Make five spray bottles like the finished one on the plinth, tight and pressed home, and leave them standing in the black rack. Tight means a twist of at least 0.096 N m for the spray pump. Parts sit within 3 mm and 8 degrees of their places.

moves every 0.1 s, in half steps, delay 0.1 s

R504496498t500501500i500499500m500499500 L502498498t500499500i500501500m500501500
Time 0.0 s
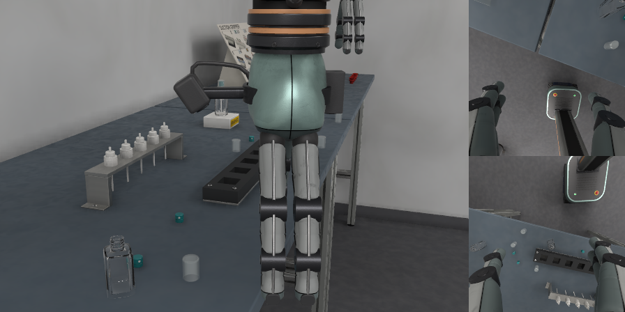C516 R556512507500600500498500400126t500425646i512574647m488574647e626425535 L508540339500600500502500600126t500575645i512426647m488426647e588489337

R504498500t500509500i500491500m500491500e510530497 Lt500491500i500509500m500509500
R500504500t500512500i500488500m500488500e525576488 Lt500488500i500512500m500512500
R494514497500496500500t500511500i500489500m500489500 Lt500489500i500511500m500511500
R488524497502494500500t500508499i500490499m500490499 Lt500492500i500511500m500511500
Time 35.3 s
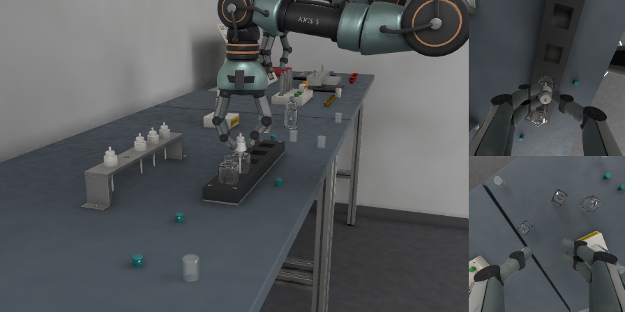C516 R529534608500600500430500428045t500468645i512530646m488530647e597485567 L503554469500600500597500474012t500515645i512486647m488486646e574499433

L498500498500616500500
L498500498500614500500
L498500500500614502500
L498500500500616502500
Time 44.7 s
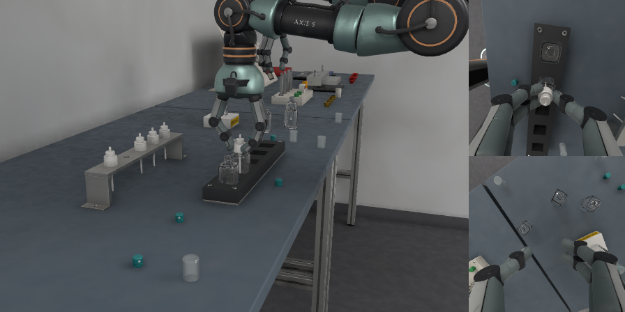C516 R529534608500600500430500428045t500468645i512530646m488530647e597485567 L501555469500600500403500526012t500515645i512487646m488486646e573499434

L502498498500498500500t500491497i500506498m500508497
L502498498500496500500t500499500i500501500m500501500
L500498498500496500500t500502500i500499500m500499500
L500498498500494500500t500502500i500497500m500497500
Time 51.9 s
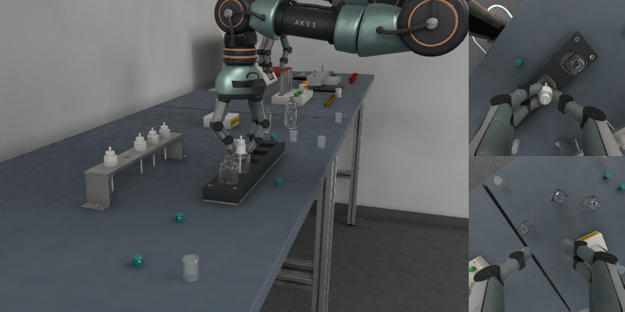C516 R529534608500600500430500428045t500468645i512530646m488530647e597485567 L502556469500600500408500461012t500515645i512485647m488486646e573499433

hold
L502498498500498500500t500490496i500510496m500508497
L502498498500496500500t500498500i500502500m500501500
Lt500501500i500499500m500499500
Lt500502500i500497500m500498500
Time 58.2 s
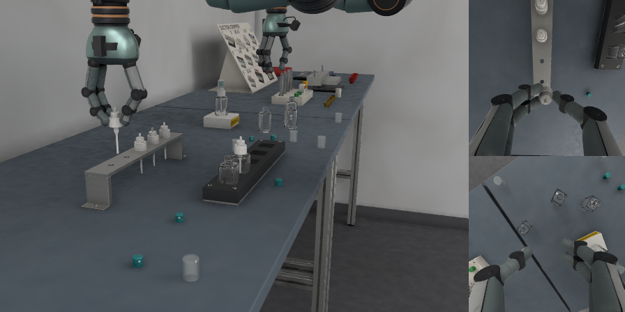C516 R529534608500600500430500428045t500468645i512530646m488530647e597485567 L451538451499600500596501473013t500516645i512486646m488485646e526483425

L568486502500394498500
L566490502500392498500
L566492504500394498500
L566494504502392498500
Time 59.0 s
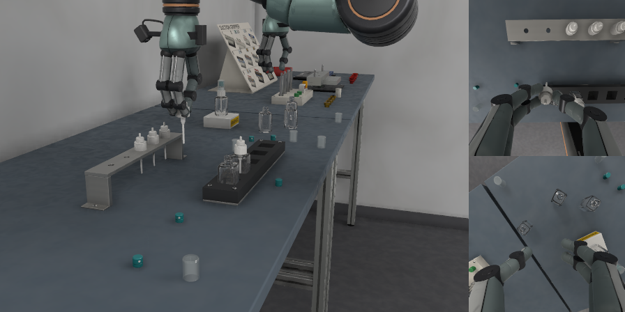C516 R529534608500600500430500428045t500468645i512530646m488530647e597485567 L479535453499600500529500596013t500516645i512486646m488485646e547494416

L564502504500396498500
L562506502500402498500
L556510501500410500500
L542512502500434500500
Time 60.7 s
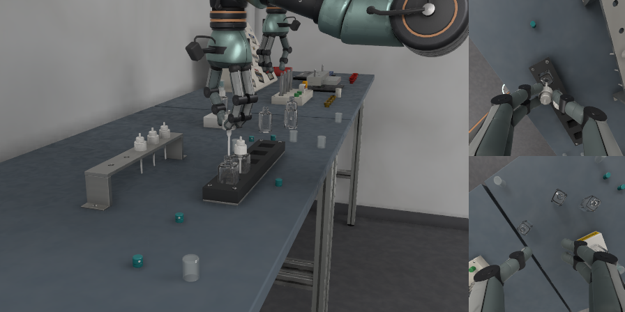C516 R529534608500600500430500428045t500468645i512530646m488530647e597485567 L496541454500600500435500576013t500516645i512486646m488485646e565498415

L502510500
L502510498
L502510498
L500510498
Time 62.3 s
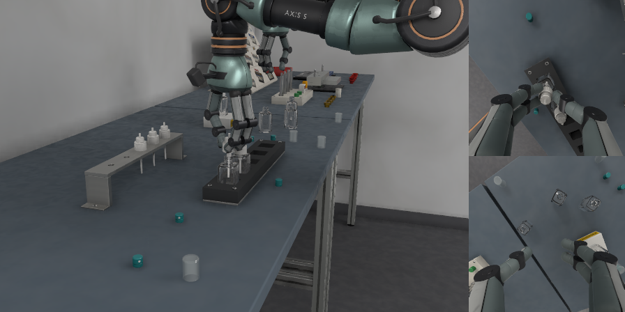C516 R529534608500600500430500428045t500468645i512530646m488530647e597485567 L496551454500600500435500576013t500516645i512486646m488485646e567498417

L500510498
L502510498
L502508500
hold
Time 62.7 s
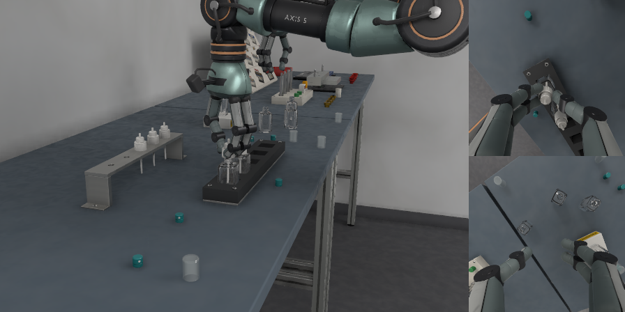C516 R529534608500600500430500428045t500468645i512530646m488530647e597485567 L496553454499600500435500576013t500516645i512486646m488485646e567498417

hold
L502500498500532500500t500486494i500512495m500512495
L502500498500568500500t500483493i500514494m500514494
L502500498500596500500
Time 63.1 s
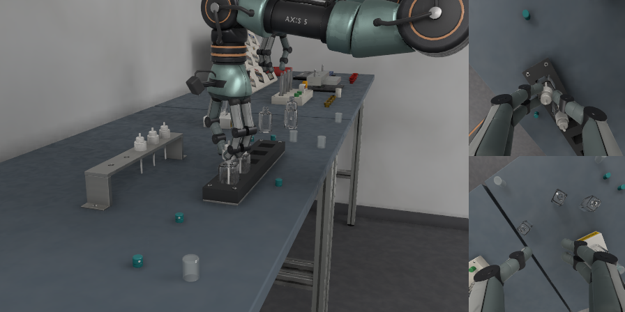C516 R529534608500600500430500428045t500468645i512530646m488530647e597485567 L496554454500600500442500581013t500516645i512487646m488486646e567498417

L502500498500610500500
L504500498500614500500
L504500498500616500500
L502500498500618500500
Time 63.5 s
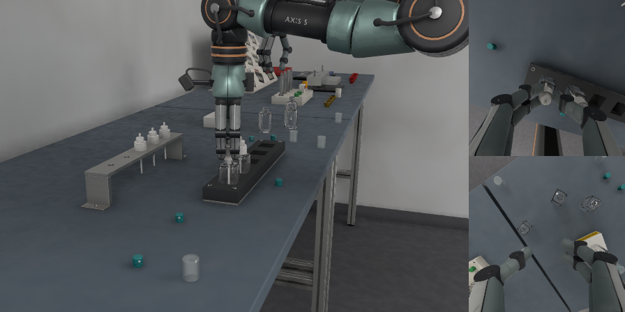C516 R529534608500600500430500428045t500468645i512530646m488530647e597485567 L497554454500600500513500599012t500516645i512487646m488486646e567498417

L502500496500616500500
L502500496500616502500
L502500496500616502500
L502500496500616500500
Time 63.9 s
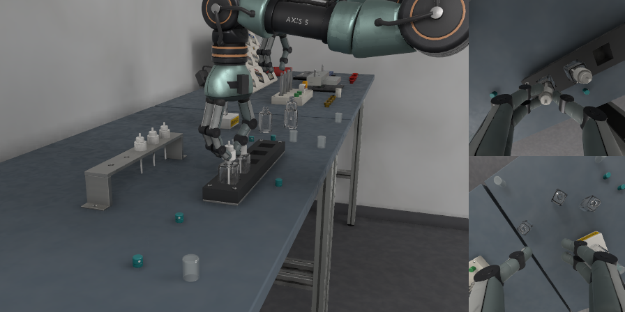C516 R529534608500600500430500428045t500468645i512530646m488530647e597485567 L497554454500600500584500555012t500516645i512487646m488486646e568498417

L500500496500616500500
L500500496500616500500
L500500498500618500500
L498500498500616500500
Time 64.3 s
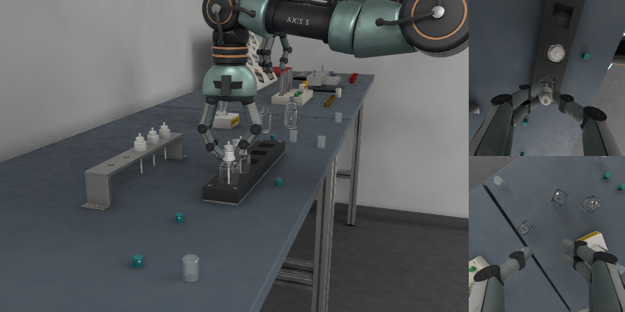C516 R529534608500600500430500428045t500468645i512530646m488530647e597485567 L497554453500600500596500472012t500516645i512487646m488486646e568498416

L498500498500616502500
L498500498500616502500
L500502500500614500500
L498502500498618500500
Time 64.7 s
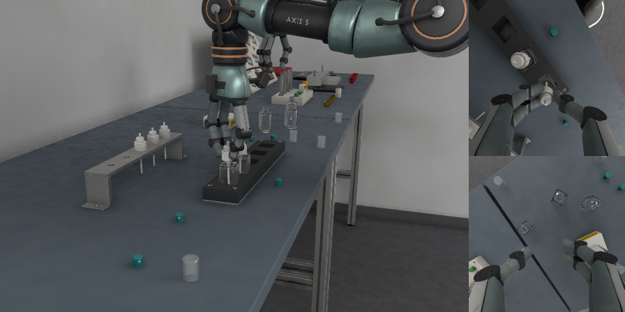C516 R529534608500600500430500428045t500468645i512530646m488530647e597485567 L497554453499600500543501410012t500516645i512487646m488486646e568498416

L498500500500616502500
L500500500500614500500
L500500500500616500500
L500500502500614500500
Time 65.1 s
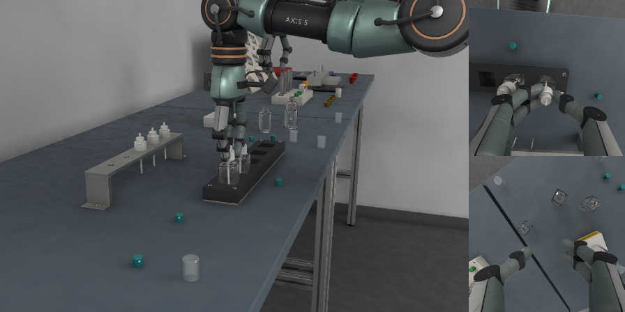C516 R529534608500600500430500428045t500468645i512530646m488530647e597485567 L496554453500600500459500409012t500516645i512487646m488486646e567498416

L500500502500616502500
L500500502500616502500
L502500500500616500500
L502500500500600500500
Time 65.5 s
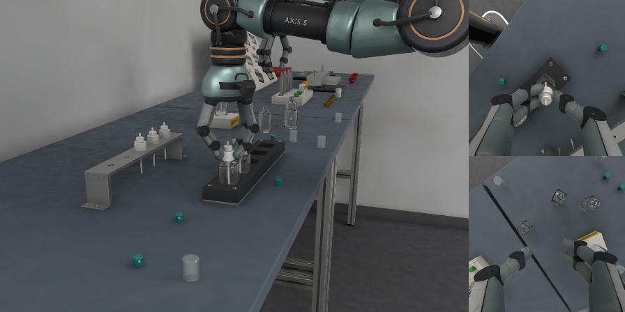C516 R529534608500600500430500428045t500468645i512530646m488530647e597485567 L496554454500600500402500480012t500516645i512487646m488486646e567498417

L502500500500584500500
L502500500500548500500
hold
hold
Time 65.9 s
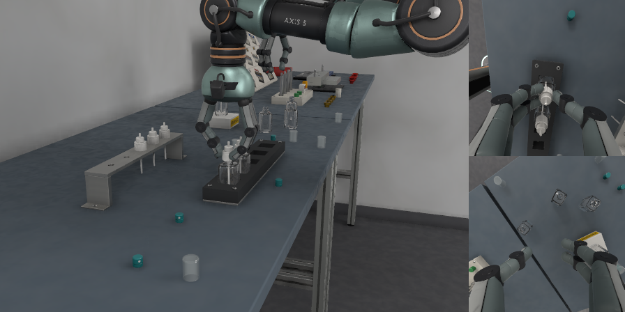C516 R529534608500600500430500428045t500468645i512530646m488530647e597485567 L496554454500600500404500529012t500516645i512487646m488486646e567498417

L502500500500500502500
hold
hold
L500500498500498500500t500487495i500510496m500511496
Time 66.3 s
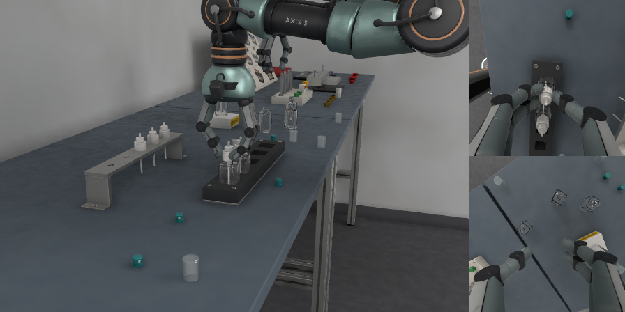C516 R529534608500600500430500428045t500468645i512530646m488530647e597485567 L496554454499600500404499530012t500516645i512487646m488486646e567498417

L500500498500496500500t500495499i500503499m500504499
L500500498500496500500t500501500i500499500m500499500
L500500500500496500500t500502500i500498500m500498500
L500500500500492500500t500503500i500497500m500497500
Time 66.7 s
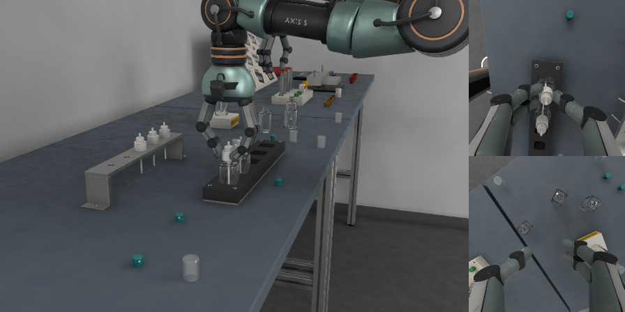C516 R529534608500600500430500428045t500468645i512530646m488530647e597485567 L496554454499600500404500528014t500517646i512486646m488485646e567498417

L502500498500486500500t500503500i500497500m500497500
L500498496500460500500m500497500
L500496496500432500500
L500496496502406500500
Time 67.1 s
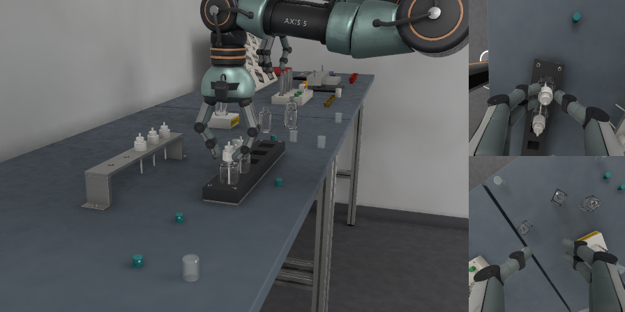C516 R529534608500600500430500428045t500468645i512530646m488530647e597485567 L496555454500600500401500513021t500520646i512483646m488482646e567498417

L502496496502390500500
L502498498500384500500
L502498498500380500500
L504498498500382500500
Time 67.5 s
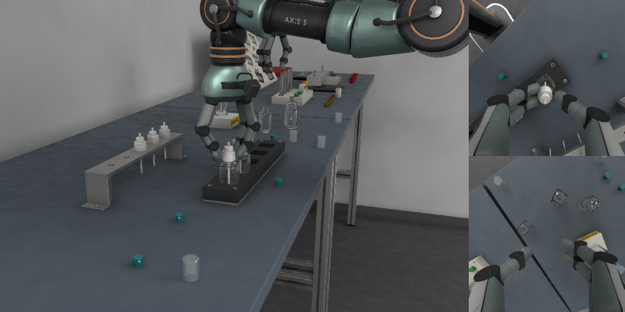C516 R529534608500600500430500428045t500468645i512530646m488530647e597485567 L496554453500600500419500441022t500521646i512482646m488481646e567498416

L504498498500380500500
L504500498502382500500
L504500498502380500500
L504498498500382500500i500499500
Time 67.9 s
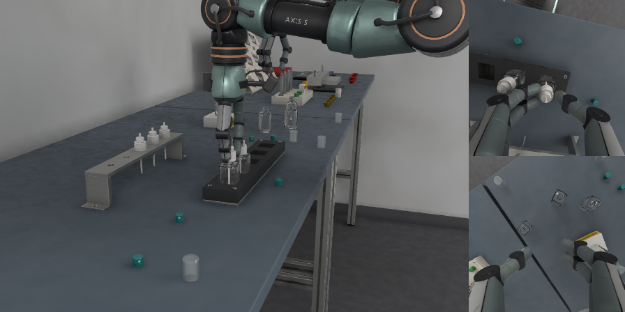C516 R529534608500600500430500428045t500468645i512530646m488530647e597485567 L496554453499600500493500400022t500521646i512482646m488481646e567498416

L504498500500382500500
L502498500500382500500i500498500
L502498500502382500500t500501500m500499500
L502498500502380500500
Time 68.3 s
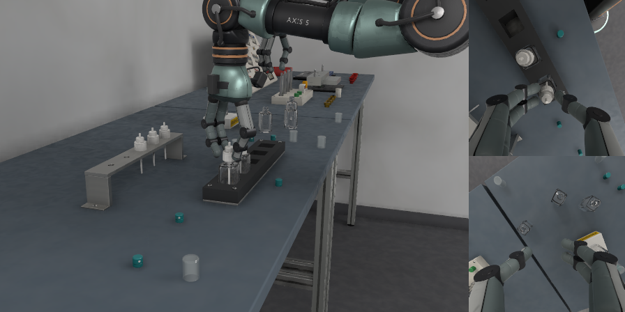C516 R529534608500600500430500428045t500468645i512530646m488530647e597485567 L497554453500600500579500438023t500521646i512481646m488481646e568498416

L504500500500382500500
L502500500500380500500
L502498500500384500500
L500498500502382500500i500499500
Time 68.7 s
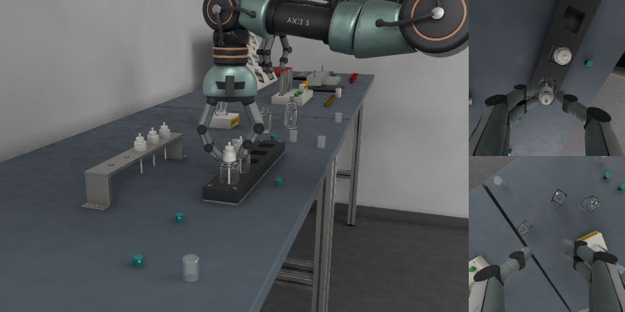C516 R529534608500600500430500428045t500468645i512530646m488530647e597485567 L497554454500600500600500509024t500521646i512480646m488480646e568499417

L500498502502380500500
L500498500500380500500
L500498500500382500500
L500498500500380500500
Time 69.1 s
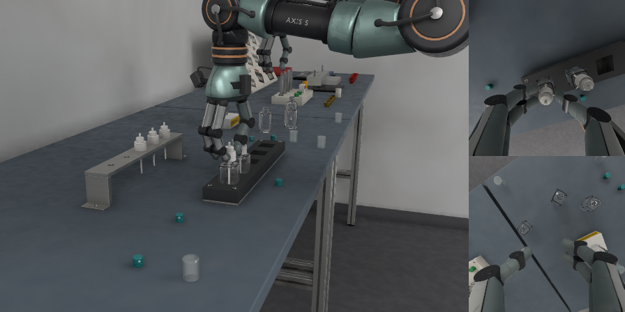C516 R529534608500600500430500428045t500468645i512530646m488530647e597485567 L497554454500600500557500582025t500522646i512479646m488480646e568499417

L500498500500384500500
L500498498500380500500
L498498498500382500500
L498498498500394500500
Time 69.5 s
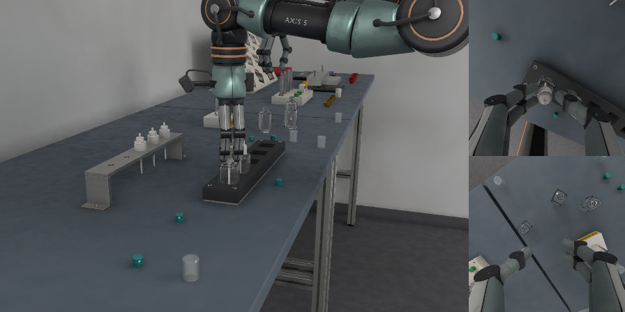C516 R529534608500600500430500428045t500468645i512530646m488530647e597485567 L496554454500600500463500593025t500522646i512479646m488480646e567498417

L500498498500416500500
L502498498500452500500
L502498498500482500500
hold
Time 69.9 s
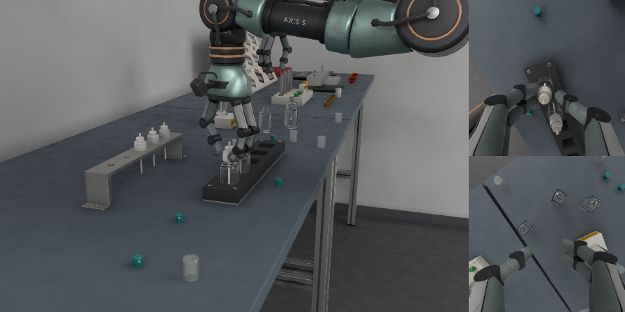C516 R529534608500600500430500428045t500468645i512530646m488530647e597485567 L496554454500600500424500565025t500522646i512479646m488480646e567498417

hold
L502502498500504502500t500495500i500503500m500504500
L502504498i500504500
L502502500502504500500t500495500i500504500m500504500
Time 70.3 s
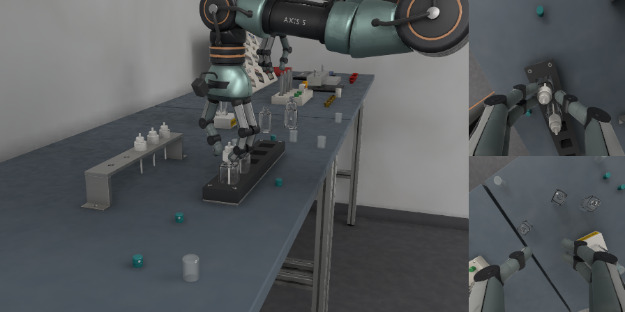C516 R529534608500600500430500428045t500468645i512530646m488530647e597485567 L496555454500600500423500564021t500519646i512480646m488481646e567498417

L500500500502506500500t500495500i500504500m500505500
L500498498500508500500t500494500i500504500m500499500
L502498498500514500500t500500499i500504500m500499500
L502498500500540500500t500495498i500503499m500504499
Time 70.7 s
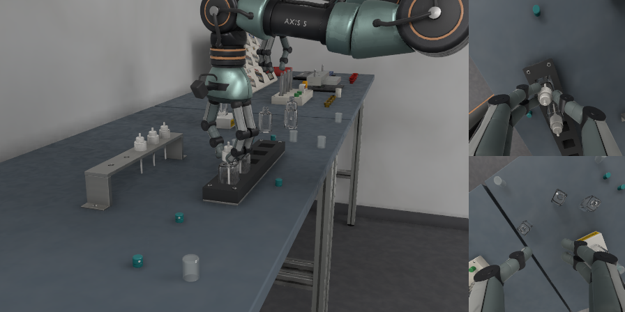C516 R529534608500600500430500428045t500468645i512530646m488530647e597485567 L496555454500600500427500568015t500515646i512483647m488482647e567498417

L502500500500568500500t500489495i500508497m500511496
L504498500500592500500t500486494i500509496m500513496
L504498500500610500500
L504498498500618502500t500487495i500509497m500512496
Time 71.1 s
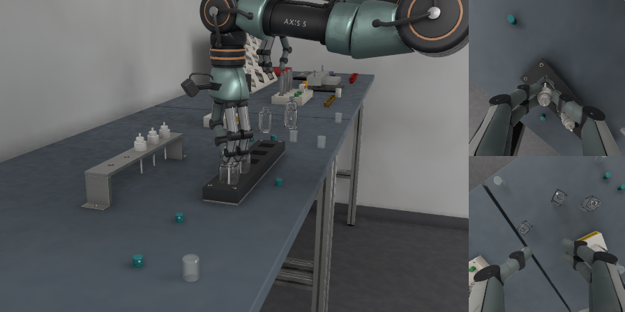C516 R529534608500600500430500428045t500468645i512530646m488530647e597485567 L496555454500600500462500593013t500514645i512485646m488484646e567498417

L504498498500620502500t500485493i500510496m500514495
L504498498500618500500t500483492i500512495m500515494
L502498498500618500500m500516494
L502498496500618500500t500483492
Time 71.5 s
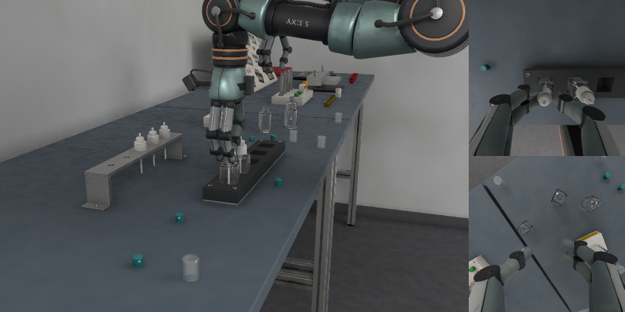C516 R529534608500600500430500428045t500468645i512530646m488530647e597485567 L497555454500600500547500588012t500514645i512486646m488484646e568499417

L502498496500620500500
L502500496500618500500
L502500496500616502500
L502498496500618502500
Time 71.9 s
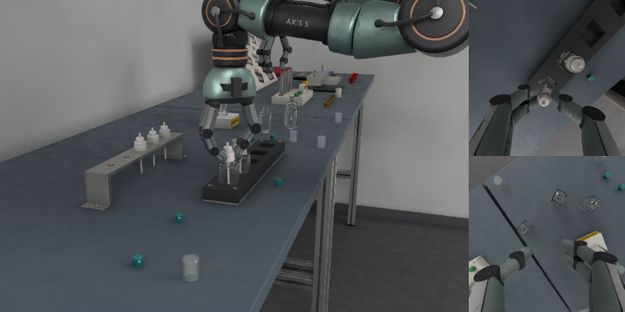C516 R529534608500600500430500428045t500468645i512530646m488530647e597485567 L497555454500600500599500510012t500514645i512486646m488484646e568498417

L500498496500618500500
L500498498500620500500
L500500498500618500500
L500500498500618500500
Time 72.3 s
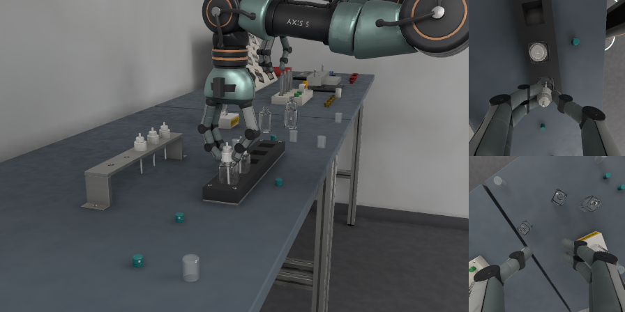C516 R529534608500600500430500428045t500468645i512530646m488530647e597485567 L497555453500600500579500439012t500514645i512486646m488484647e568498416

L498498498500620500500
L498498500500620500500
L500498500500616502500
L500498500500616502500
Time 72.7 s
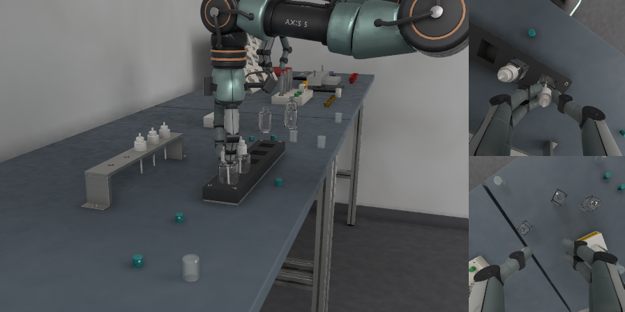C516 R529534608500600500430500428045t500468645i512530646m488530647e597485567 L496555453500600500504500400012t500514645i512486646m488484647e567498416

L500498500500620500500
L500498500500618500500
L500498500500618500500
L500500502500616502500
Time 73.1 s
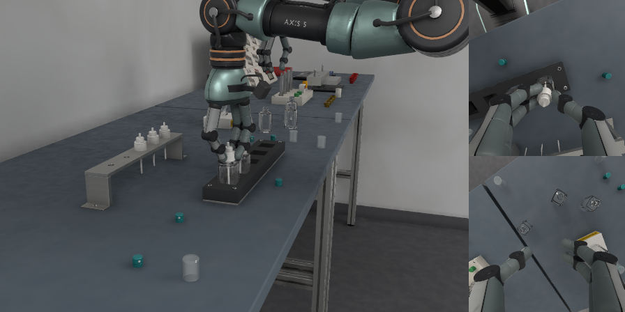C516 R529534608500600500430500428045t500468645i512530646m488530647e597485567 L496555453500600500426500432012t500514645i512486646m488484647e567498416

L502500502500616502500
L502498500498602500500
L502498500498588500500
L500498500500552500500t500486494i500509497m500515494
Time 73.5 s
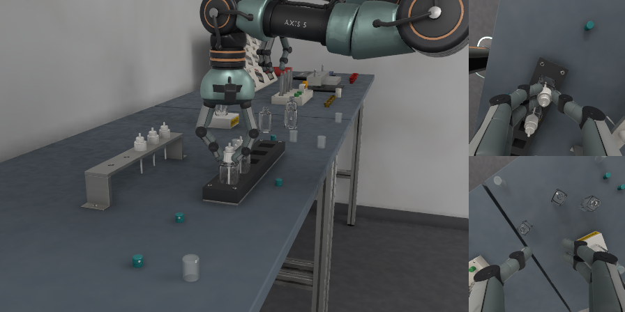C516 R529534608500600500430500428045t500468645i512530646m488530647e597485567 L496556454500600500400500507012t500514645i512486646m488484647e567498417

Lt500489496i500507498m500512496
hold
L502498498500500502500m500512495
hold
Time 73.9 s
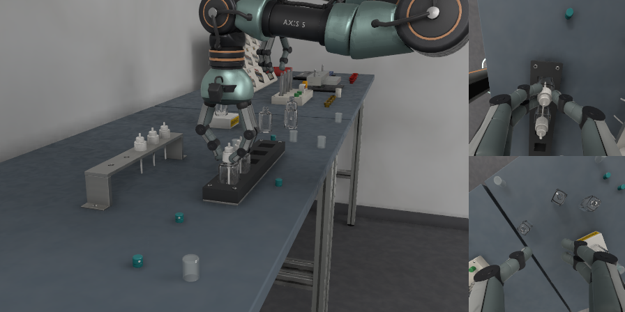C516 R529534608500600500430500428045t500468645i512530646m488530647e597485567 L496555454500600500404500529012t500514645i512486646m488484647e567498417

hold
L502498500500498500500t500491496i500506498m500509497
L502498500500496500500t500497499i500502499m500503499
L500498498500496500500t500501500i500499500m500499500
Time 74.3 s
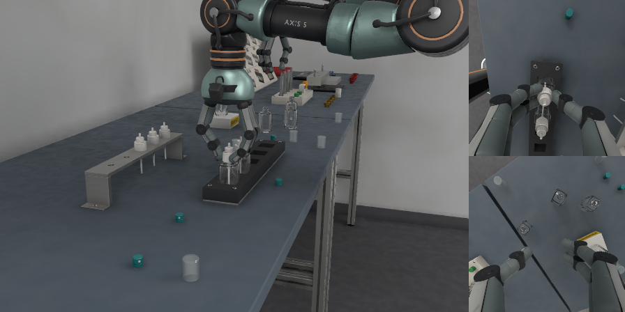C516 R529534608500600500430500428045t500468645i512530646m488530647e597485567 L496556454500600500404500529013t500515645i512486646m488484646e567498417

L500498498500496500500t500502500i500498500m500498500
L502498498500494500500t500503500i500497500m500497500
L502498498500486500500t500504500i500496500m500496500
L502496498502462500500i500496500
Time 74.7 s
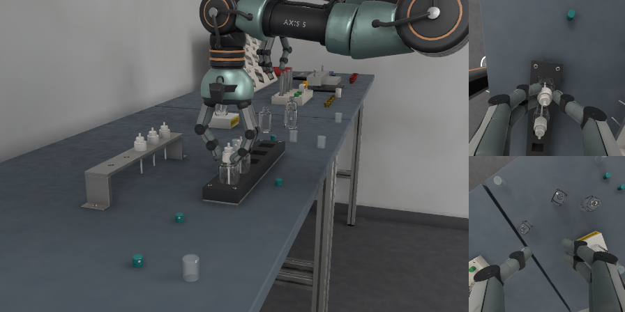C516 R529534608500600500430500428045t500468645i512530646m488530647e597485567 L496555454500600500403500526017t500517646i512484646m488481647e567498417

L502494498502434500500m500499500
L502496496500412500500i500499500m500501500
L502498496500398500500t500501500m500501500
L502498498500390500500
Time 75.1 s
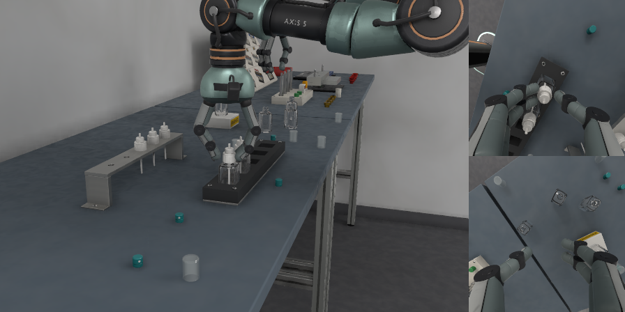C516 R529534608500600500430500428045t500468645i512530646m488530647e597485567 L496555454500600500402500482023t500520646i512480646m488479647e567498417

L502498498500390500500t500501500
L502498498500388500500
L504498496502386500500
L504498498502386500500
